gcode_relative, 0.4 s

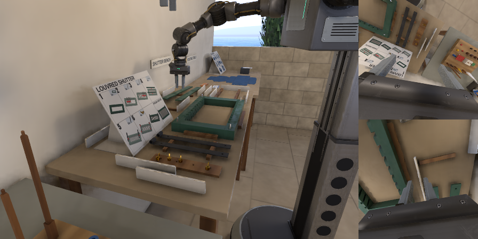R 627 -316 152, 0 0 -100, 98 -19 0, 27. L 562 292 523, 0 0 -100, 0 100 0, 110. Base. Camera 425 964 446, 15 -92 -37, -99 -16 0

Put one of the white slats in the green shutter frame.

T1 G91 G1 X-1.9 Y-7.7 Z-8.2
